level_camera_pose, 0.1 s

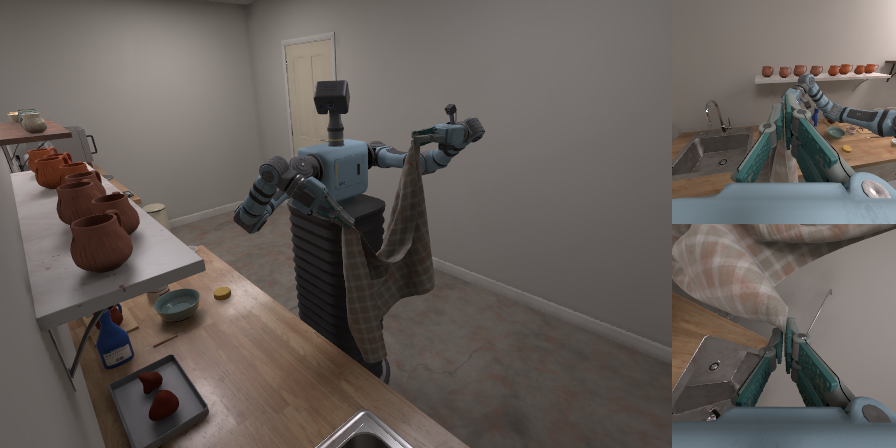R 14 357 858, 79 58 -20, 60 -80 4, 2. L 227 179 1031, -85 0 -53, -53 0 85, 2. Camera 1678, -2 39 92, 100 4 0
R504589465579558480560420504002 L557545508415500447447500585002

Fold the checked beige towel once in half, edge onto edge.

R501580459583548470555419522000 L559546504419500441441500581000
